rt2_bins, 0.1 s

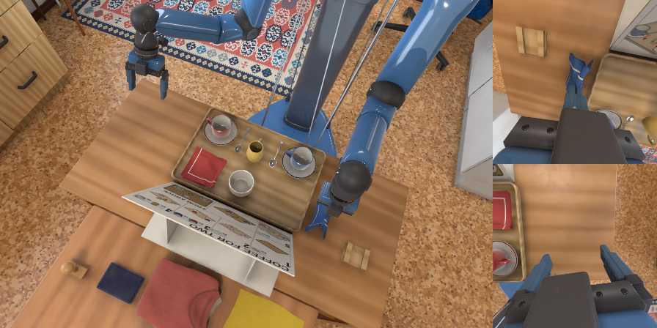R 431 -480 136, 34 0 -94, 17 -98 6, 94. L 556 185 114, 0 10 -99, -1 -99 -10, 2. Base. Camera 891 6 926, -41 -11 -91, -40 91 7

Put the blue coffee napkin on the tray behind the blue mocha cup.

0 128 128 128 128 128 128 0 128 122 127 131 128 128 255 128 128 128
